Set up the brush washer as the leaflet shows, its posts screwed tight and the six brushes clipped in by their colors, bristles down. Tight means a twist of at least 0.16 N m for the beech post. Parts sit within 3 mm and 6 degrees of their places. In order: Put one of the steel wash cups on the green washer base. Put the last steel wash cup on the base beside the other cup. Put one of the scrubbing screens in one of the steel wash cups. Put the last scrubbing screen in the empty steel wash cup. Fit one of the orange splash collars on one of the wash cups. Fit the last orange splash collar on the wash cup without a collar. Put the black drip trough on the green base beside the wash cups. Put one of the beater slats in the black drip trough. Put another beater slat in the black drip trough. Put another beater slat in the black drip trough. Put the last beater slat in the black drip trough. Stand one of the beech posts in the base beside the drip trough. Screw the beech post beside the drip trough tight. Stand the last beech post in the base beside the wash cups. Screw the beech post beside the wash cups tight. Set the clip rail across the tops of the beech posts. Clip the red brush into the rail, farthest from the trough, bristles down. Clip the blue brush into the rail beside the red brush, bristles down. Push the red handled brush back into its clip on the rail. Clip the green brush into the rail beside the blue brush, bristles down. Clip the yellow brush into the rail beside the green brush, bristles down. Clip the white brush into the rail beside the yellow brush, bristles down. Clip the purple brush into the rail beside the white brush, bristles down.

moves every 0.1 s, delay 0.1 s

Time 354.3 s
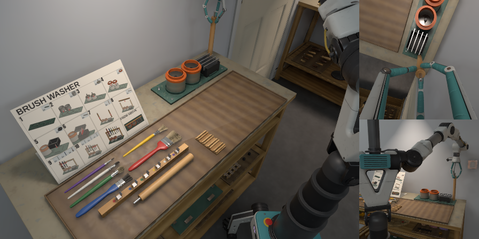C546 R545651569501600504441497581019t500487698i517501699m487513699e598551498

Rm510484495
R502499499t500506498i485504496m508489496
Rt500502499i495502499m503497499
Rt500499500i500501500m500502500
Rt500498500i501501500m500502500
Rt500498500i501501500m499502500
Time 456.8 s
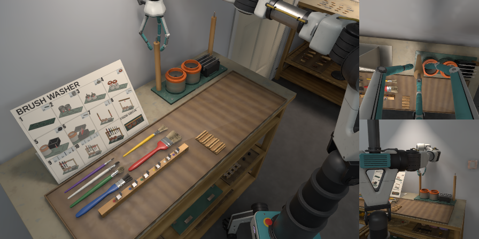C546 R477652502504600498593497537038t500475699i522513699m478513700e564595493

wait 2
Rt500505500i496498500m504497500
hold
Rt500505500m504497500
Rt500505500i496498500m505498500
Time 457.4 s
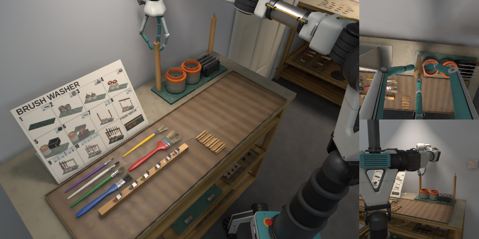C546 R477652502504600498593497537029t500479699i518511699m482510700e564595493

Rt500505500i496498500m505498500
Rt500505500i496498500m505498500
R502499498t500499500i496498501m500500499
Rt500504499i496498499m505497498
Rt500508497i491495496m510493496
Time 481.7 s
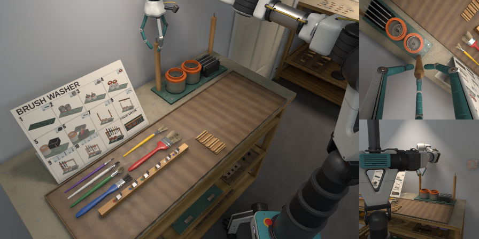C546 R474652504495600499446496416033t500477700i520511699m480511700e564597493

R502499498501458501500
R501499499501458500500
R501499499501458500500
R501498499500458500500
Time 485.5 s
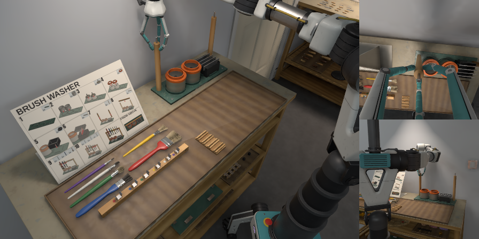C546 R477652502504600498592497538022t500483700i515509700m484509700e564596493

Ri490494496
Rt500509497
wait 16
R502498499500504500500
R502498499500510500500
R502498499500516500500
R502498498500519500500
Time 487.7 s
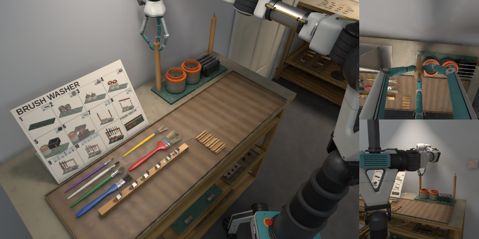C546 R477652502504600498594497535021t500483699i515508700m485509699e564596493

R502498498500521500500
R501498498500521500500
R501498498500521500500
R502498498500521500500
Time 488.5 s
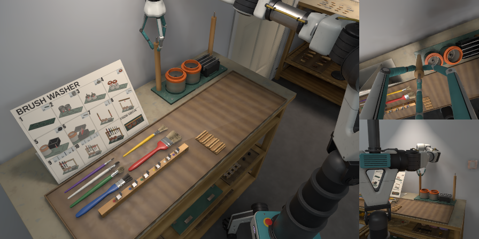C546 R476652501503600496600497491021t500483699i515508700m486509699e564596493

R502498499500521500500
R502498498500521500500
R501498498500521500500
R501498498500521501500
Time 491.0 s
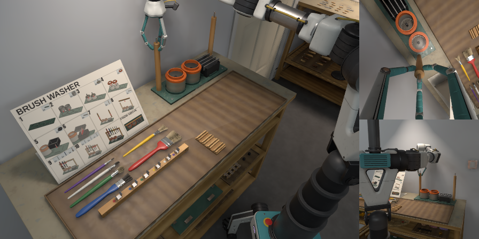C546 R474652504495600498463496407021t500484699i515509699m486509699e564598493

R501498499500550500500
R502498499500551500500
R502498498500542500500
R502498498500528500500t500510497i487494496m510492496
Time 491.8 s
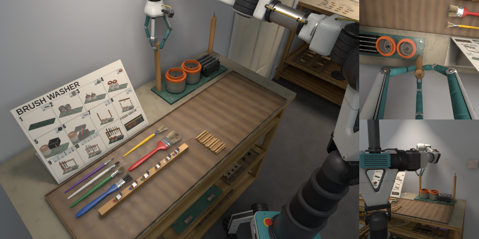C546 R475652505496600502407497462021t500484699i515509699m485509699e564598493

Rt500506498i492496497m507494497
Rt500502499i497499499m502498499
Rt500499500i501500500m499500500
Rt500499500i501501500m499501500
Rt500498500i502501500m499501500
Rt500498500i502501500m498501500
Rt500496500i503502500m496502500
Rt500496500m497501500
R502499499i502501500
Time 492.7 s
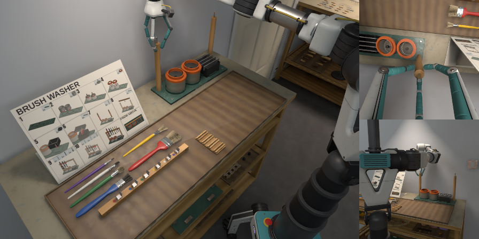C546 R475652505496600502407497462030t500479699i519511700m481512699e564598493

Rm499500500
hold
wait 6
R501498498500493500500
R501498498500481500500
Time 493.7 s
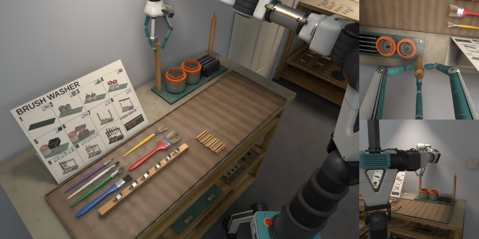C546 R475652505496600502408497462033t500477699i520512700m480512699e564598493

R501498498500469500500
R502498498500462500500
R502498498500459500500
R502499498500458500500
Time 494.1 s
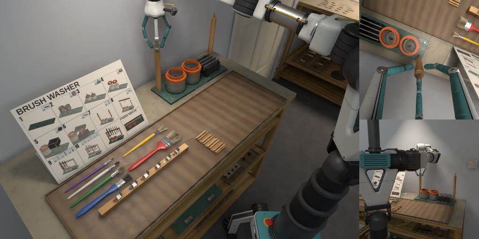C546 R475652505495600500424497435033t500477699i520512700m480512699e564598493

R501499498501458500500
R501499499501458501500
R501498499500458501500
R502498499500458500500
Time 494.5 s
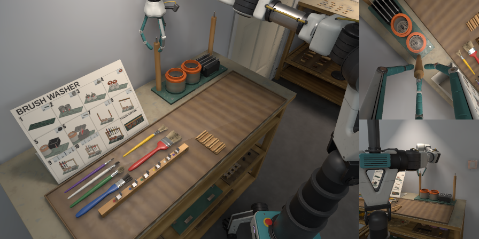C546 R474652504495600499462497408033t500477699i520512700m480512699e564598493

R501498499500458500500
R501499498500458500500
R501499498500458500500
R502498498500458500500
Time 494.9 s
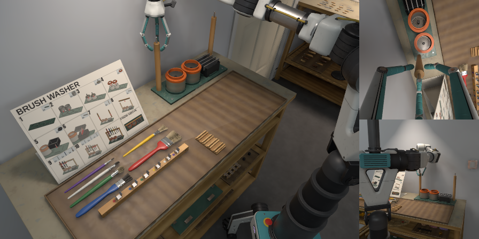C546 R474652503497600496507497400033t500477699i520512700m480512699e564597493

R502498498501458500500
R501498498501458500500
R501498498500458500500
R501498499500458500500
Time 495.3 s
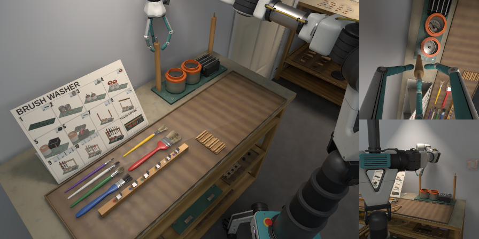C546 R474652502499600496551497414033t500477699i520512700m480512699e564597493

R502498499500458500500
R502499499500458501500
R502498499500458501500
R502499499500458500500
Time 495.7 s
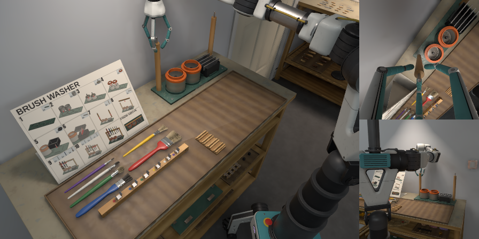C546 R475652501501600495584497446033t500477699i520512700m480512699e564597493

R502498498500458500500
R502498498500459500500
R502498498500459500500
R502498499500458500500
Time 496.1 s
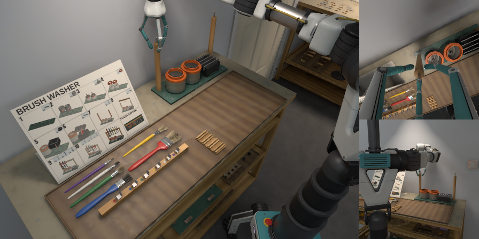C546 R476652501503600496599497490033t500477699i520512700m480512699e564597493

R501498499500458500500
R501498498500465500500
R501499498500477501500
hold
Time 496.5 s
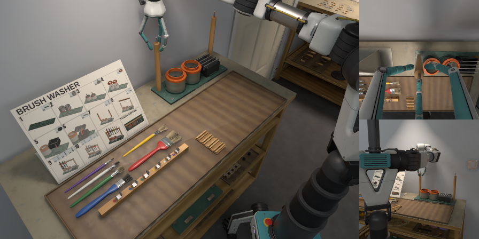C546 R477652501504600498595497532033t500477699i520512700m480512699e564596493

hold
hold
R502498498
hold
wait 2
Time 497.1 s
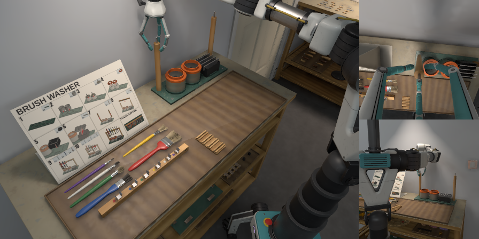C546 R477652501504600498592497538033t500477699i520512700m480512699e565597494

hold
Rt500505500i495497500m504497500
hold
Rt500505500m504498500
Rt500505500i495497500m504498500
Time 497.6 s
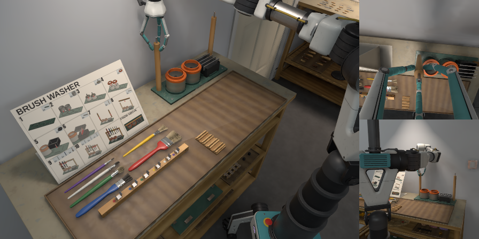C546 R477652501504600498593497538025t500481699i516509700m483509699e565597494

Rt500501500i499500500m504498500
Rt500501500i498499500m501500500
Rt500505498i493496497m506497498
Rt500510497i488493495m511494496
Rt500509497m510494496
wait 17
R502498499500509500500
R501498499500525500500
R501498499500541500500
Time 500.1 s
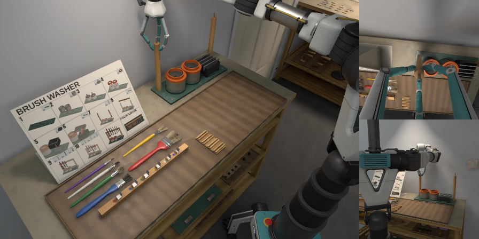C546 R477652501504600498593497537021t500483699i515509699m486509699e565597494

R501498499500550500500
R502498499500553500500
R502498499500554500500
R502498498500554500500
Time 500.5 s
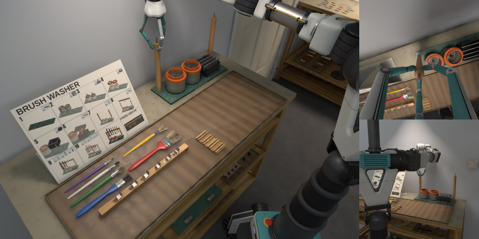C546 R476652501502600496599497489021t500484699i515509699m485509699e564597493

R502498498500554500500
R502498499500554500500
R502498499500554500500
R502498499500554500500
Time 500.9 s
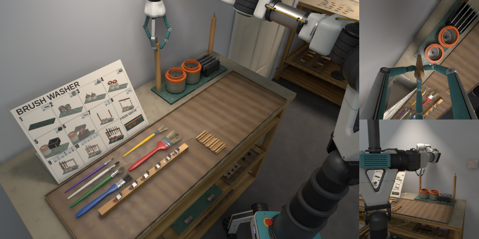C546 R475652502500600495576497435021t500483699i515509699m485509699e565597493

R502498499500554500500
R502498499500554500500t500507498i488498497m508490497
R502498498500554500500
R502498498500555500500t500507498i486501497m507487496
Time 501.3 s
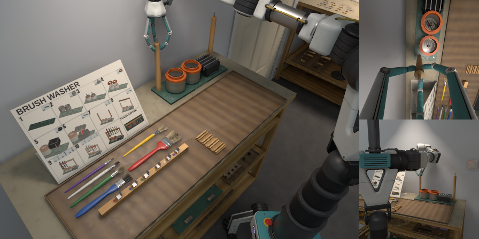C546 R474652503497600496527497404021t500484699i516505699m487512699e564598493

R501498498500555500500t500509497i485501496m508485495
R501499499500555500500t500510497i485502496m508482495
R501499499500554500500i484503496m507480495
R501498499500554500500t500510497i483505496m506479495
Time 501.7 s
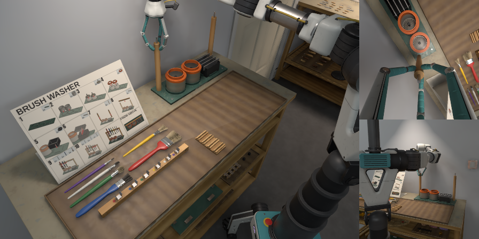C546 R474652504496600498468497405020t500484699i515503699m489514699e564598493

R502498500500555500500i486501496
R502499500500555500500i492496497
R504499499500546500500i495490497m504482495
R504499499500530500500
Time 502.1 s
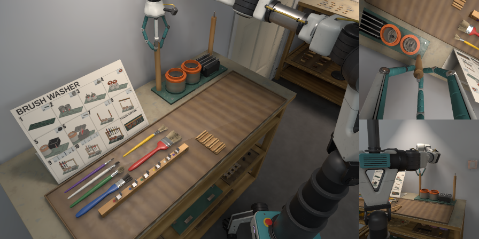C546 R474652505495600501421497439019t500482699i508513698m491512699e564598493

Rt500513496i495491498
hold
R504498501500502500500
hold
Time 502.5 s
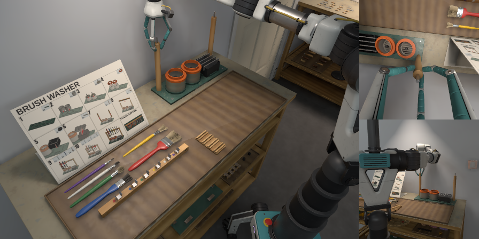C546 R475652505495600502408496462019t500482699i510509699m491513698e564599493

hold
R502498499t500510497i496494498m505491497
Rt500503499i498498499m503497499
Rt500499500i500500499m502502500
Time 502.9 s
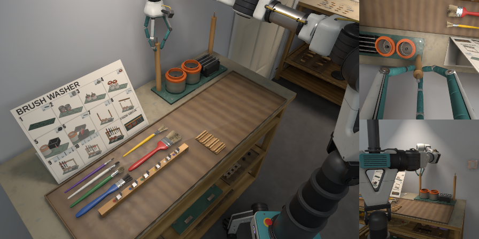C546 R475652505495600502407496463020t500482699i511510699m488511699e564599493

Rt500498500m501502500
Rt500498500i501500500m500502500
Rt500497500i502500500m499501499
Rt500496500i506502500m495501500
Rt500498500i507502500m494499500
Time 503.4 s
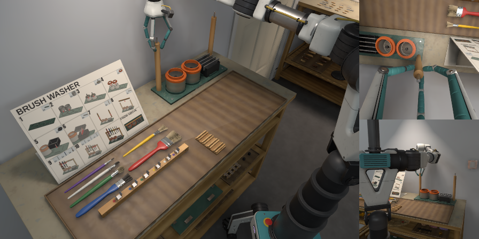C546 R475652505496600502407497463025t500479699i513511699m489515699e564599493

Ri506501501m494498501
Rm496498501
Rm497498501
Ri500499500
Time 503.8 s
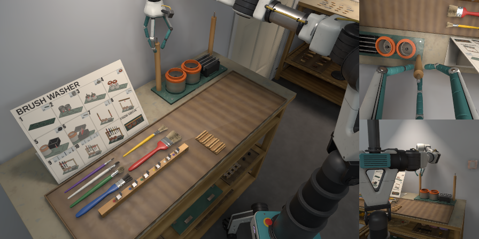C546 R475652505496600502407497462034t500477699i520513700m481512700e564599493

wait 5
R502499498500493500500
R502499499500480500500
R503499499500469500500
R502498499500462500500
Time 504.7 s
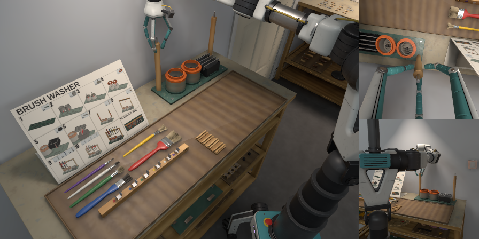C546 R475652505496600502410497456034t500477699i520512700m480512700e564599493

R502498499500459501500
R502498499500458501500
R502498499500458500500
R502498500500458500500
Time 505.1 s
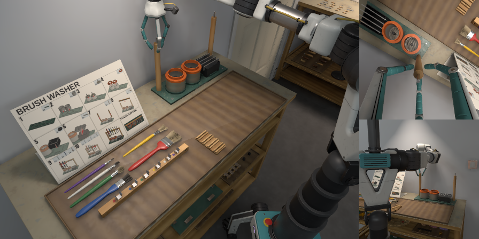C546 R474652504495600499437496423034t500477699i520512700m480512700e564598493

R501498499501458500500
R501499499501458500500
R501499499501458500500
R501498499500458500500
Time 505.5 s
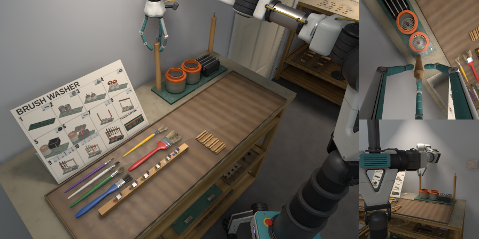C546 R474652503496600497478497402034t500477699i520512700m480512700e564598493

R501498498500458500500
R502498498500458500500
R503499498500458500500
R502499499500458500500
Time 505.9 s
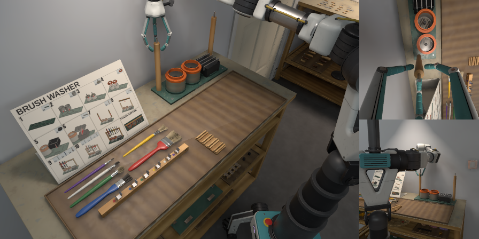C546 R474652503498600496525497403034t500477699i520512700m480512700e564597493

R502499499500458500500
R501498499500458500500
R502498498500458501500
R502498498500458501500
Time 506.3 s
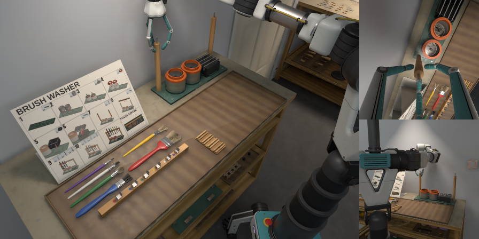C546 R475652502500600495565496424034t500477699i520512700m480512700e564597493

R502498498500458500500
R502498499500458500500
R501498498500458500500
R502499499500458500500
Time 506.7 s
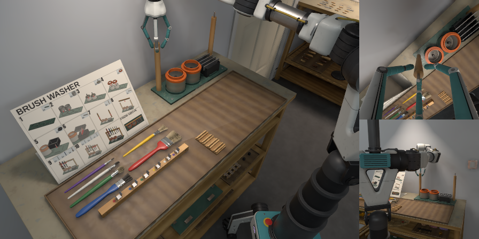C546 R476652501502600495592496462034t500477699i520512700m480512700e564597493

R502498499500458500500
R502498499501458500500
R501498498500458501500
R501498498500465501500
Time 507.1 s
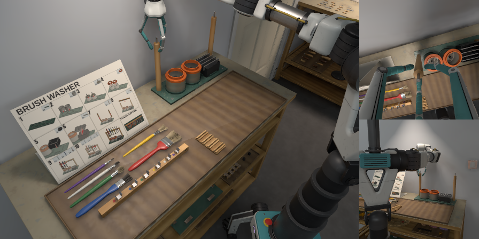C546 R477652501504600497600496508034t500477699i520512700m480512700e564597493

hold
R502499498500490500500
hold
hold
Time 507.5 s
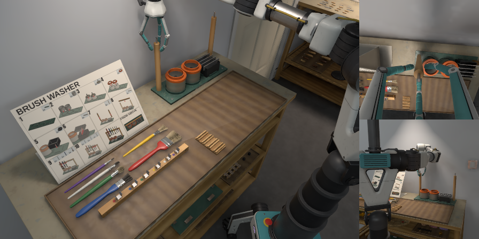C546 R477652502504600498593497537034t500477699i520512700m480512700e564597493

hold
R501498499
hold
hold
hold
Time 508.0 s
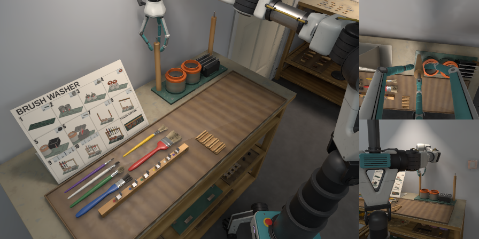C546 R477652501505600498593497538034t500477699i520512700m480512700e564597493

Rt500503500i497498500m503498500
Rt500505500i496497500m505497500
Rt500505500i496497500
Rt500505500i495497500m505497500
Rt500505500i495498500m505497500
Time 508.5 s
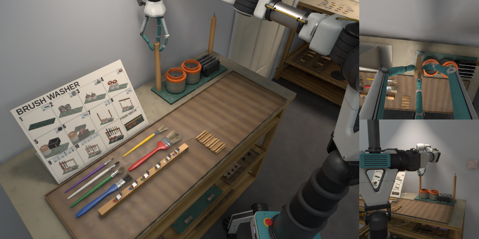C546 R477652501504600498593497538025t500481699i517509700m484509700e564597493

Rt500501499i498499499m502499499
Rt500505498i493496497m507496497
Rt500509497i488493495m512493495
Rt500512496i486492494m515491494
Ri486492495
hold
hold
Rt500510497
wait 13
R502498498500509500500
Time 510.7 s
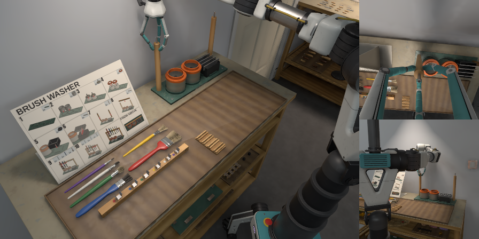C546 R477652501505600498593497538020t500483699i514509699m486508699e564597493

R502498498500524500500
R502498499500540500500
R502498499500549500500
R502498499500553500500i484495495m511489495
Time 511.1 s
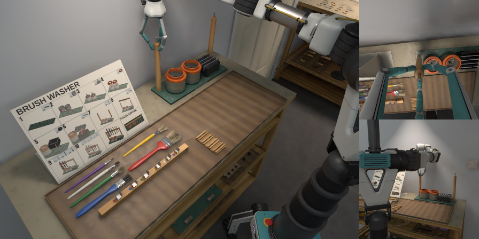C546 R477652501504600497599497512020t500483699i516506699m488510699e564597493

R503498499501554500500i482498495m509487495
R503498499501555500500i481501495m507484495
R502498498500555500500i483505496m506481495
R502498497500555500500i484508497m505479495
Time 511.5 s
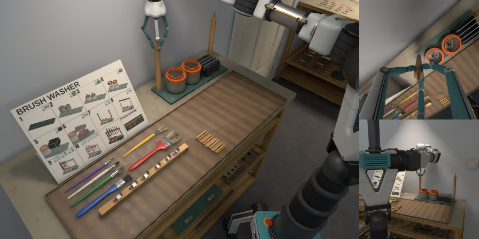C546 R476653502502600496589497454019t500483699i514501698m490514699e564597493

R500498497500548500500i488505497m506479495
R499498498500537500500i492500498
R500498499500527501500i497494498m502479495
R501498499500522501500t500512496i499493498m500479496
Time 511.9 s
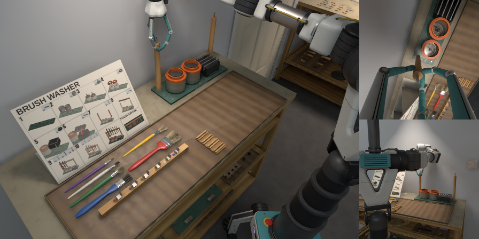C546 R476652502500600495556496417018t500482699i506511698m495514698e564598493

R501498500500519501500
R501498500500519500500
R501498499500518500500
R502498499500518500500
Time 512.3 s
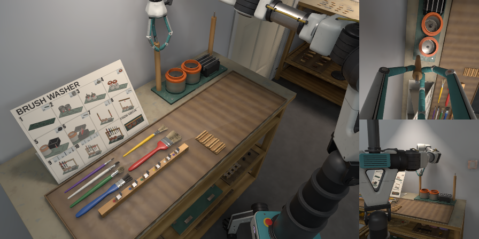C546 R476653502498600495537496407017t500482699i508508697m495514698e565598494

R502498499500518501500
R501499499500495500500t500513496i498496499
hold
hold
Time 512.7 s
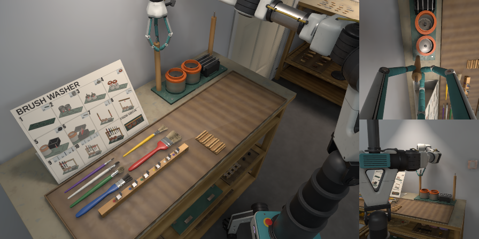C546 R476653502498600496527496404014t500483698i507506697m495513698e566598494

hold
hold
R501499499500501500500t500506498i500499500m502493498
Rt500499500i500501500m501500500
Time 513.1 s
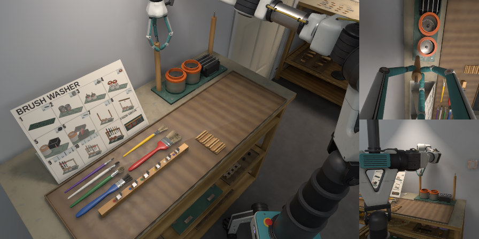C546 R476653503499600495533496406014t500483698i507506697m493514698e565598494

Ri501501500m499500500
Rt500498500i502501500m498500500
Rt500498500i502501500m497499500
Rt500497500i503501500m496500500
Rt500496500i503502500m495500500
